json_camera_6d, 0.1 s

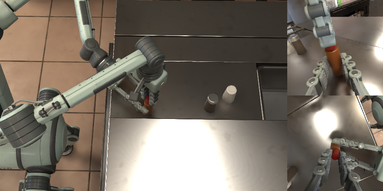R 16 4 1188, 0 44 90, -75 -60 29, 16. L 9 27 1249, 72 69 -1, -65 68 -33, 26. Camera 1182, 0 -44 -90
{"right": {"position": [0.016, 0.004, 1.188], "rotation": [-0.664, 0.672, -0.328, -0.748, -0.596, 0.292], "gripper": 0.016}, "left": {"position": [0.009, 0.027, 1.249], "rotation": [0.220, -0.242, -0.945, -0.654, 0.683, -0.327], "gripper": 0.026}}

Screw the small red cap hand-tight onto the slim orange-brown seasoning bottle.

{"right": {"position": [0.016, 0.004, 1.188], "rotation": [-0.668, 0.668, -0.326, -0.744, -0.600, 0.294], "gripper": 0.037}, "left": {"position": [0.009, 0.027, 1.249], "rotation": [0.220, -0.244, -0.944, -0.648, 0.687, -0.329], "gripper": 0.000}}
